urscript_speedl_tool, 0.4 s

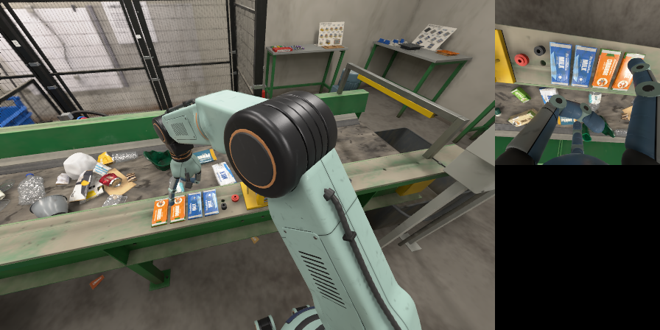R -197 510 395, -1 100 0, -99 -1 17, 117, tips 0 26 97, 75 43 144, -76 43 144. Base. Camera 639, 0 71 70, 100 0 0

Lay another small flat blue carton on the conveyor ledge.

speedl(in_tool([-0.093, -0.234, -0.088, 0.00, -0.01, 1.22]), a=5)
rq_move(44)
set_thumb([0.000, -0.001, -0.002])
set_index([0.000, 0.000, 0.000])
set_middle([0.000, 0.000, 0.000])
set_base([0.000, 0.000, 0.000])
